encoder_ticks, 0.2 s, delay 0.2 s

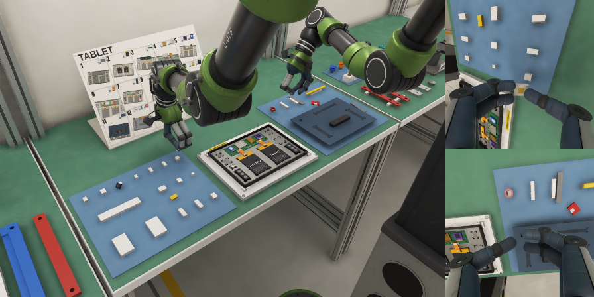R joints 21 10 84 39 -106 77, 505 -310 102, 0 0 -100, 0 -100 0, 8, tips 0 -13 129, 12 12 131, -12 12 131. L joints -12 26 51 -4 -66 -165, 549 113 35, -48 0 -88, 88 4 -48, 12, tips 0 15 130, 12 -14 130, -12 -15 131. Torso joints 814. Base. Camera -180 516 722, 61 -47 -64, -60 -80 2
2283,2167,3002,2488,840,2919,8,0,-13,129,12,12,131,-12,12,131,1910,2340,2633,2002,1298,173,12,0,15,130,12,-14,130,-12,-15,131,814,0,0,2048

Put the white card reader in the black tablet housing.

2282,2168,2999,2488,841,2918,8,0,-13,129,12,13,131,-12,12,131,1787,2109,2980,1903,1342,308,0,0,11,127,12,-12,129,-12,-12,129,814,0,0,2048
